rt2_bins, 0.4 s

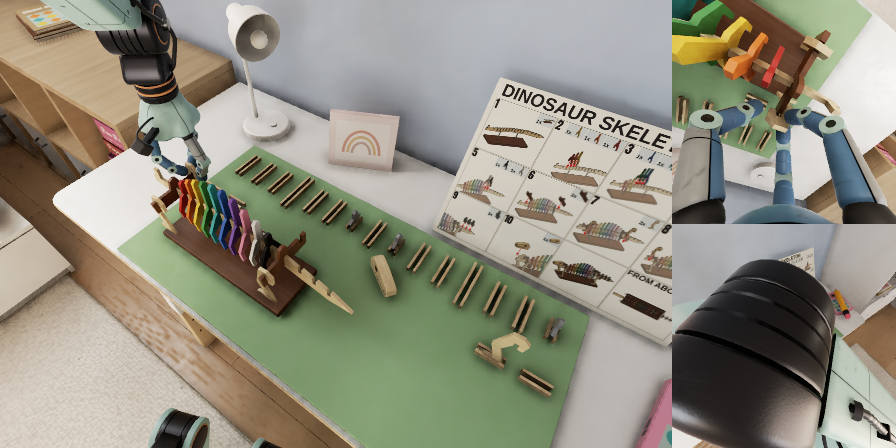R 485 159 128, -2 0 -100, 35 94 -1, 21, tips 0 -35 147, 9 4 145, -10 5 145. Base. Camera 69 -253 600, 60 18 -78, 29 -96 0

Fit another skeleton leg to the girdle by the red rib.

0 129 128 122 128 128 128 244 128 128 128 128 128 128 128 128 128 128 128 128
